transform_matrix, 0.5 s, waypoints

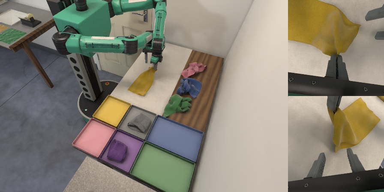R 479 153 80, 26 -58 -77, -62 -71 32, 51. L 563 73 112, -1 -4 -100, 3 100 -4, 2. Base. Camera 894 -853 1013, -26 56 -79, 91 42 0
right matrix: 0.736 -0.625 0.262 0.479 -0.398 -0.712 -0.579 0.153 0.548 0.322 -0.772 0.080; gripper: 0.051
left matrix: -0.999 0.032 -0.005 0.563 0.032 0.999 -0.038 0.073 0.004 -0.039 -0.999 0.112; gripper: 0.002
base: 0.000 0.000 0.000

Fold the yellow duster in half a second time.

right matrix: 0.714 -0.655 0.247 0.483 -0.407 -0.676 -0.614 0.154 0.569 0.338 -0.750 0.078; gripper: 0.046
left matrix: -0.999 0.032 -0.005 0.562 0.032 0.999 -0.038 0.073 0.004 -0.038 -0.999 0.112; gripper: 0.005
